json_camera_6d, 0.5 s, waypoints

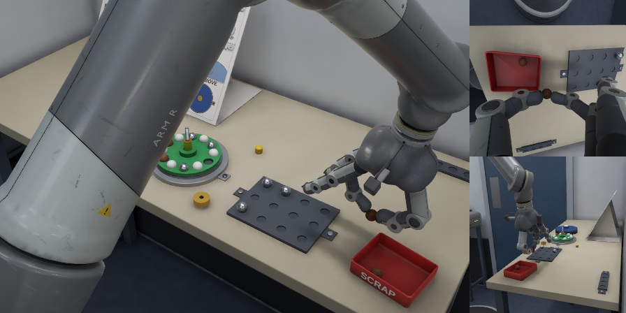R 223 92 888, -13 70 70, -74 -54 40, 12, tips 0 -20 158, 30 104 173, 0 15 160, -30 100 175. Camera 701, 0 -79 -61
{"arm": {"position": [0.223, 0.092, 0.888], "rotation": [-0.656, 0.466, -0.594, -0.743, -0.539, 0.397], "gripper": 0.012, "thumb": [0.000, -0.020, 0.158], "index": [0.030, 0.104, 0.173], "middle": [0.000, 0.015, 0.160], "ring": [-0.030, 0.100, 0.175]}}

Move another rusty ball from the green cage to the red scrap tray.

{"arm": {"position": [0.264, 0.132, 0.879], "rotation": [-0.700, 0.438, -0.565, -0.704, -0.559, 0.438], "gripper": 0.000, "thumb": [0.000, -0.014, 0.155], "index": [0.030, 0.108, 0.170], "middle": [0.000, 0.005, 0.155], "ring": [-0.030, 0.100, 0.174]}}
